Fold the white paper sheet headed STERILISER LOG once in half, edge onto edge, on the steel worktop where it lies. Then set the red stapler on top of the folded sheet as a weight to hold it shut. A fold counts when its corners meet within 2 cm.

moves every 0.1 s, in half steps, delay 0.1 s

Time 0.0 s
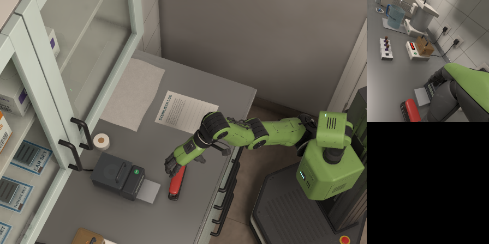C562 R499962459500600500408500461096t515488623i521606624m504606625r487607622e556972494

hold
R500498500
R500494500e500494500
R500486500e497488499
R500478500e497480499
R500472500e500472500
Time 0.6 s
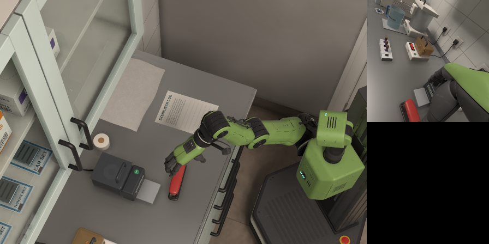C562 R499961459500600500408500461096t515488623i521606624m504606625r487607622e556970494

R500466500e500468500
R500460500e500460500
R500454500e507450503
R501448497e517436508
R502444499e527426511
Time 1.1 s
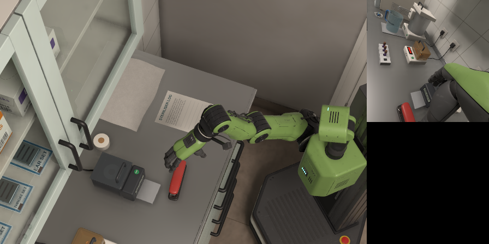C562 R499949459500600500408500461096t515488623i521606624m504606625r487607622e558957495

R502448499e516438506
R500452500e504452502
R496452498e501454502
R497450499e504450502
R500450500e503452501
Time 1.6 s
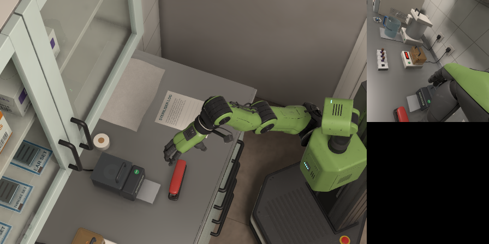C562 R499937459500600500408500461096t515488623i521606624m504606625r487607622e560945496

R500454500e499456498
R499456498e497458499
R499454498e500456500
R502452499e503454501
R502450499e503452501
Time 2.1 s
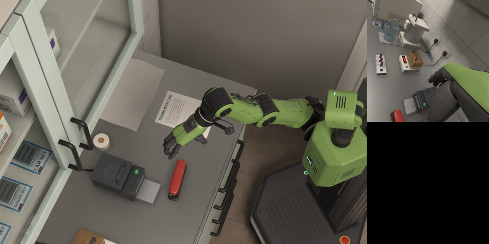C562 R499924459500600500408500461096t515488623i521606624m504606625r487607622e560932496

R500450500e504452502
R500450500e504450502
R500454500e497458499
R499454498e497458499
R497454499e501454502
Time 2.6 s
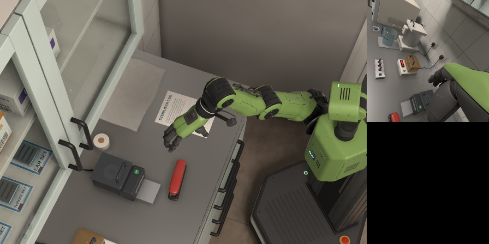C562 R499912459500600500408500461096t515488623i521606624m504606625r487607622e560920496

R500452500e504450502
R500450500e504450502
R500450500e503452501
R499452498e503454501
R499454498e500456500
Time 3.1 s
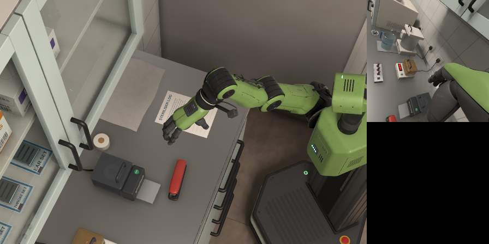C562 R499898459499600500408500461096t515488623i521606624m504606625r487607622e560904496

R500454500e499456498
R500454500e496460498
R500452500e500454500
R499452498e504452502
R500452500e503452501
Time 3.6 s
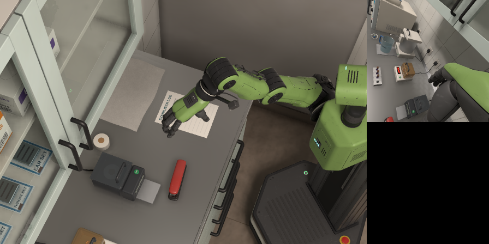C562 R499887459500600500408500461096t515488623i521606624m504606625r487607622e560895496

R500452500e499456498
R500452500e499456498
R499452498e503452501
R499452498e503452501
R502452499e500456500
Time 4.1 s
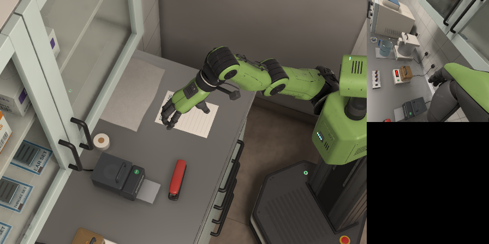C562 R499874459500600500408500461096t515488623i521606624m504606625r487607622e560882496

R502456499e491466497
R500462500e477480491
R497472499e476488490
R497478499e488486496
R500484500e499484498
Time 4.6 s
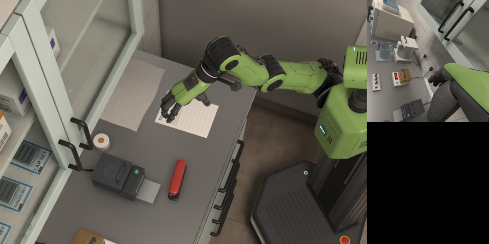C562 R498864458500600500408500461096t515488623i521606624m504606625r487607622e556873494

R503488501e503488501
R503494501
hold
hold
R500498500
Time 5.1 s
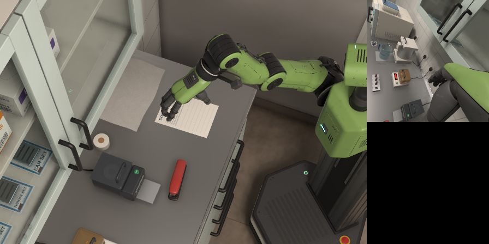C562 R499863459500600500408500461096t515488623i521606624m504606625r487607622e556872494

R501492502e500492500
R503482501e500484500
R500472500e499474498
R499462498e500462500
R499454498e507448503
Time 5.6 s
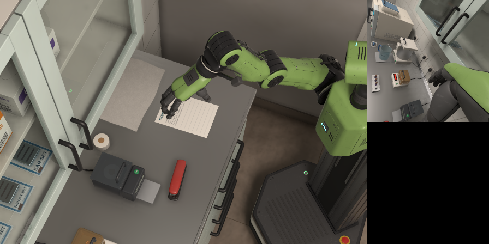C562 R499858459500600500408500461096t515488623i521606624m504606625r487607622e556869494

R502446499e523430509
R503444501e524428510
R503446501e514440507
R499450498e507448503
R496452498e503452501
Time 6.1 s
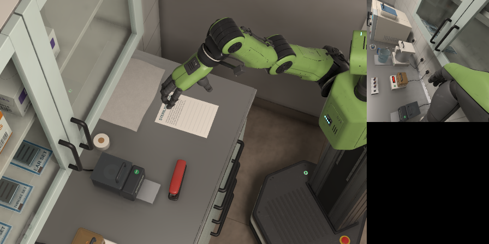C562 R499845459500600500408500461096t515488623i521606624m504606625r487607622e560853496

R497454499e500456500
R500454500e497458499
R500452500e497458499
R500450500e506450501
R500452500e504450502
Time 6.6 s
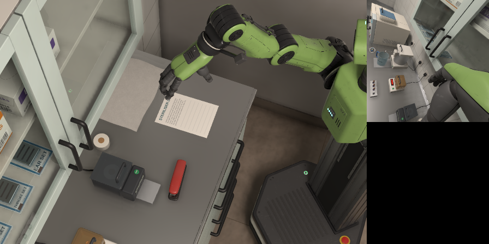C562 R499832459500600500408500461096t515488623i521606624m504606625r487607622e560840496

R500452500e500456500
R499452498e500456500
R499452498e503452501
R500452500e500454500
R502452499e500456500
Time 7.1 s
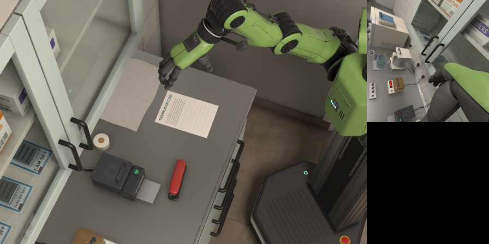C562 R499820459500600500408500461096t515488623i521606624m504606625r487607622e560827496

R500452500e500454500
R499454498e499456498
R499458498e487470495
R500468500e472490488
R500480500e480494492
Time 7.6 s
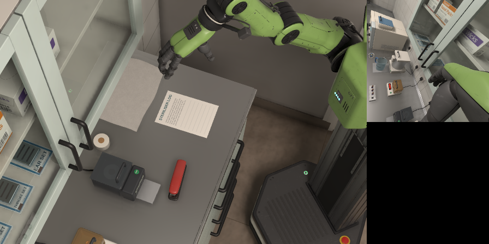C562 R499807459500600500408500461096t515488623i521606624m504606625r487607622e557816494

R497492499e493494497
hold
hold
hold
Rm500497500
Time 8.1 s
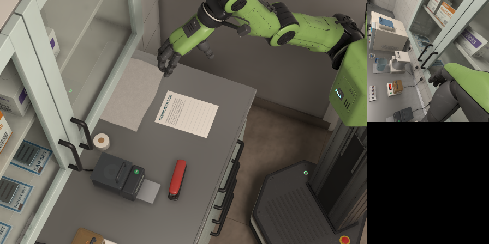C562 R499806459500600500408500461096t515488623i521606624m504606625r487607622e556816494

Ri498500500m500480498r500487501
Ri496500500m501453483r500460494
Ri495500500m502444459r502439468
Rm502461454r503449451
Ri498500500m501485468r503476453
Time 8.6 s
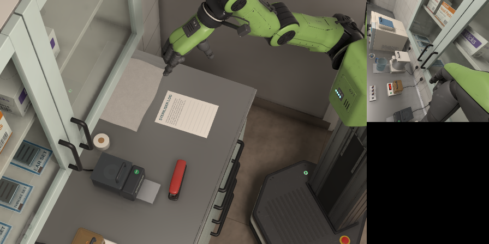C562 R498806459500600500408500461075t515488623i517605624m505550597r488552603e556815494

Rm501497487
Rm500500496
Rt500501500i500499500
R487516499499502498500t500504501i500496501m500500499r500500499
R466540499498502497500i500497501
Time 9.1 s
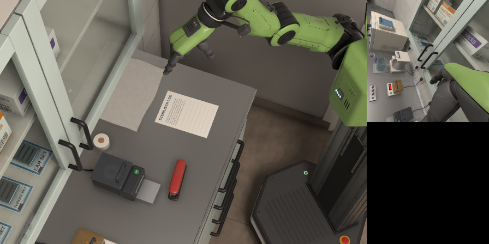C562 R498807459500600500408500461069t515489623i516603624m506544574r490540566e555816494

R444566499497504495500t500500501i500501500
R433580502495506496500t500499500
R434590506495506496500
R442592508497508495500
R452592511497508495500
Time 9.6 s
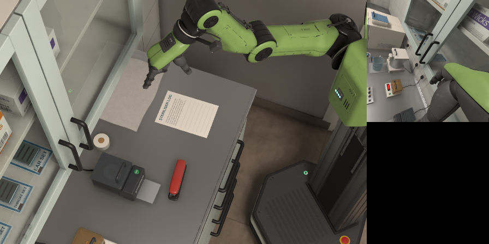C562 R482828459504600496406503466069t515490624i516604624m506544574r490540566e541836492

R457592515498508497500
R461598517499508496500
R462600519499508496500
R467602523499508496500
R474602525501508497500
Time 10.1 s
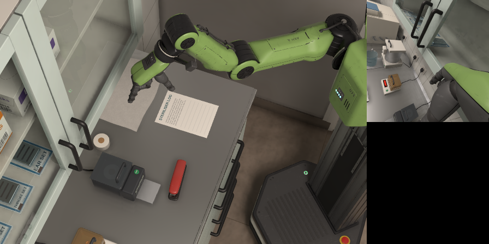C562 R472854464507600494404505473069t515490624i516604624m506544574r490540566e533861494

R482602527501508497500
R488600528501510497500
R491600530502510499500
R496602534502508499500
R504602534503508498500
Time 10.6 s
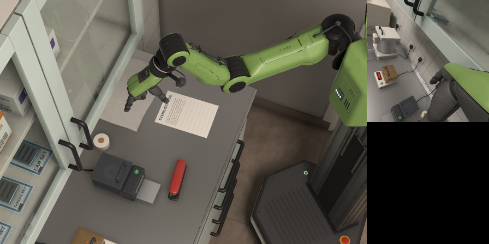C562 R469881471508599494402507481069t515490624i516604624m506544574r490540566e532886499

R509600535503508498500
R514598539504508499500
R518598541506508501500
R518598541503510501500
R517598542503512501500
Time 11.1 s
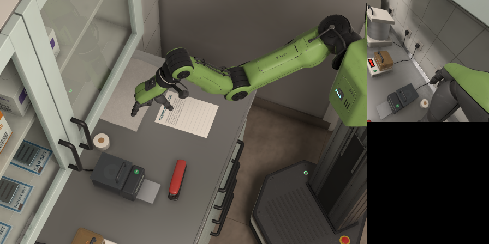C562 R473907482508600496401507489069t515490624i516604624m506544574r490540566e538911507

R512598543501516502500
R506598544499518503500
R506598544499520503500
R508596548499520503500
R514594549499520503500
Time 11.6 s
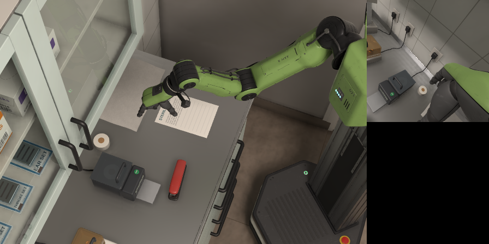C562 R475931492505600495400505503069t515490624i516604624m506544574r490540566e547926517

R518594551499518503500
R522592550499518506500
R526590552499516506500
R530590555501514504500
R534588554501514504500
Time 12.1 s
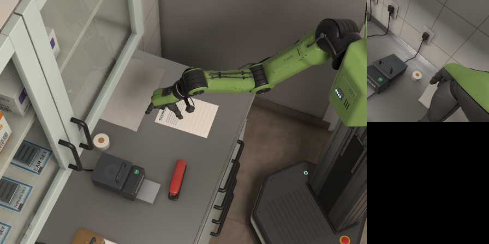C562 R481958507500600494402501520069t515490624i516604624m506544574r490540566e564943534

R537584555501512504500
R542582554501512504500
R546580553499510503500
R550578556498508504500
R556574557499508506500
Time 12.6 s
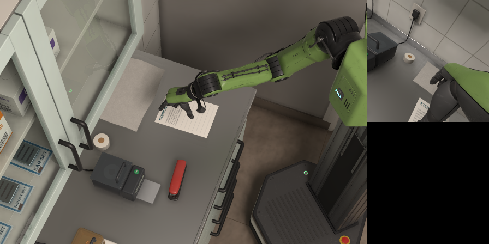C562 R492980521496600494405498530069t515490624i516604624m506544574r490540566e583948550

R560570556498506504500
R554560548498504501500
R543548538498504501500
R526528524
R510512508
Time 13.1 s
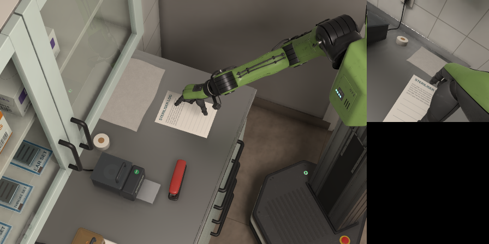C562 R504993532493599492406496534069t515490624i516604624m506544574r490540566e596948562

R500502500
hold
hold
R495514506
R484532516503496501500
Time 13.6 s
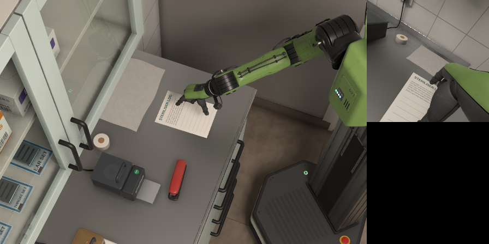C562 R504994533493599492406496534069t515490624i516604624m506544574r490540566e597947563

R477546520
R476550521503496501500
R482546517502498499500
R491536508501502497500
R497528502498504497500
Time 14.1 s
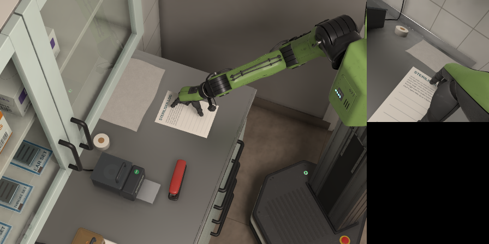C562 R499999537494600494405497532069t515490624i516604624m506544574r490540566e594948561

R498524501498504497500
R499518503
hold
hold
hold
R500502500
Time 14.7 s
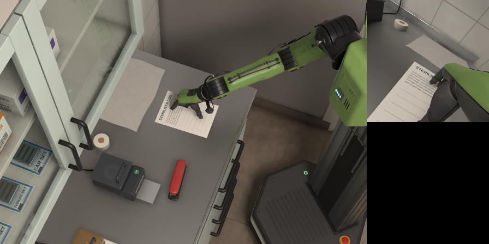C562 R499999538496600493406499534070t515489624i516604624m506544574r490540566e593949558

R500506500
R500510500499500498500
R501512502
R502510506
R501508509t504501501
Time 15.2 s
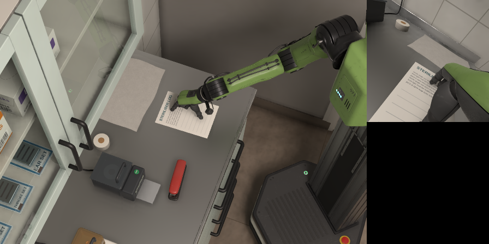C562 R499999536497600492406500534070t512489623i516604624m506544574r490540566e592949557

R499506513
Rt506501501
Rt505504502i500495502
Rt503509503i499491503m500500498r500500498
Rt502513503i499487503m500500497r500500497
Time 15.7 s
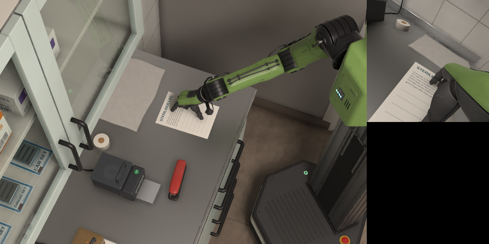C562 R499999536497600492406500533069t513488623i515602625m506544574r490540566e592949557

Rt502510503i500491502m500500497r500500497
Rt502507502i500497501m500500497r500500497
R501508512t501504501m500500497r500500497
Rt501503501i500504499m500500499r500500499
Rt500501500i499506498m500500505r500500505
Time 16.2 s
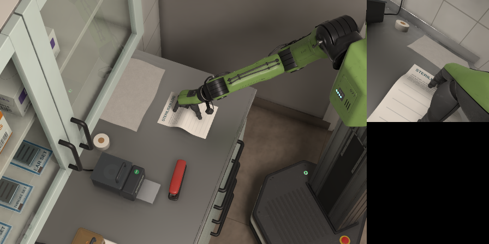C562 R499999537496600492406499534062t515492624i515594627m506544569r490540561e593949558

Rt500506502i500501500m500500505r500500505
R500510507t500514502i500493501m500500501r500501501
Rt500523503i501484502m500500497r500500497
hold
Rm500500497r500500497
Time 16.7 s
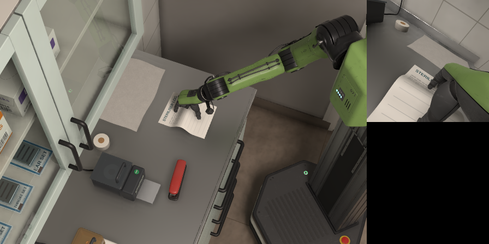C562 R499999536496600492406499534047t515503626i516585628m506544571r490540563e593949557

Rt500509500i500497500m500500497r500500497
Rt500504500i500501500m500500497
Rt500502500i500504499m500500497r500500497
R496502501t500501500i500505499m500500497
R498506504t500508500i500498499m500500497r500501498
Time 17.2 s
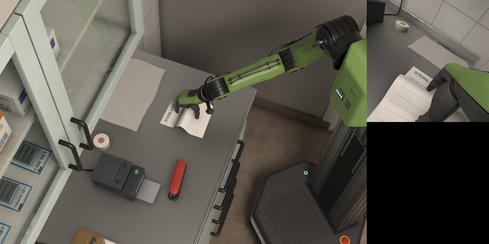C562 R499999536497600492406499534044t515505626i516586628m506544566r490540558e593949557

R498510511500500500500t500512500i500490500m500501498
R503510515t500514500m500501498r500501499
Rt500514499i500491499r499501499
hold
Rt500526494i501480494r500501499
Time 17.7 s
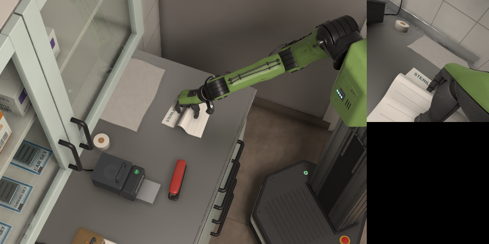C562 R500999536496600492406499534034t516511626i516576627m506545563r490542557e593949558

R495510511r500501499
Rt501527494i502483494r500501499
R496506512t499520495i501490497
Rt499514497m500500501
Rt499507499i500495499
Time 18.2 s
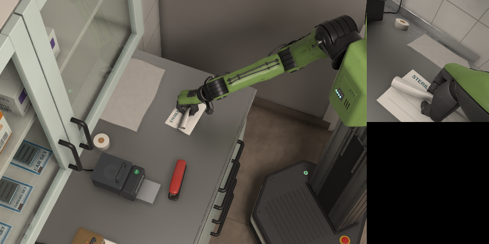C562 R499999537497600492406500534000t517538620i517555621m506545563r490543556e593949558

Rt500507498i501493498
R499500503t500508498i501491498
R498500501500500500500t500508498
Rt500509498i502490497
Rt500510497i502489496
